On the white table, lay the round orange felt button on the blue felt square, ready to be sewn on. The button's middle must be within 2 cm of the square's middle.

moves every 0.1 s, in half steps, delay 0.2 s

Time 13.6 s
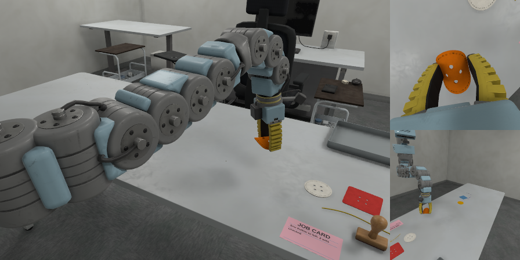C528 R552601424517599504525500403046e502540379

B500500577
B500500579
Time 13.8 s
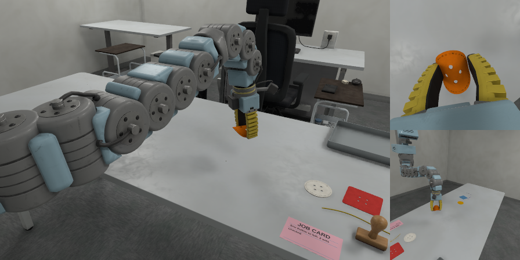C528 R541601437516599505533500406046e492539392

B500500580
B500500579
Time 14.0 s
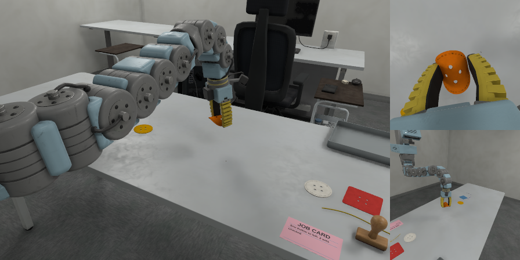C528 R518601459515599508546500411046e480539404

B500500577
B500500573
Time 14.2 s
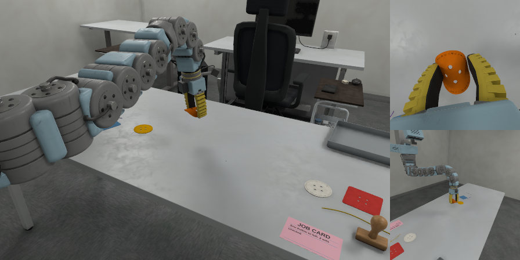C528 R502601471515599509554500416046e466539416

B500500569
B500500564
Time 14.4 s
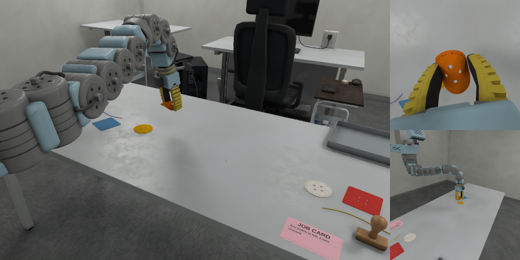C528 R474601487513599511566500425046e451539425

B500500558
R501500498 B500500550
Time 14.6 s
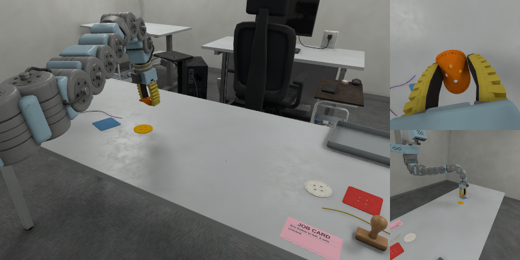C528 R453601496512599512574500433046e436539432

B500500542
B500500533
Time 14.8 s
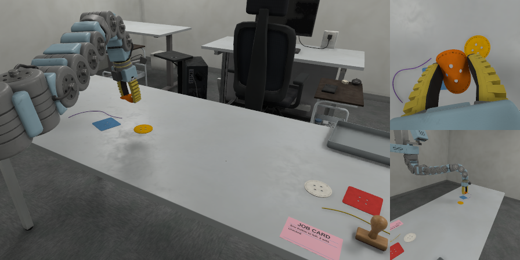C528 R439601501511599513579500438046e423539436

B500500524
B500500514
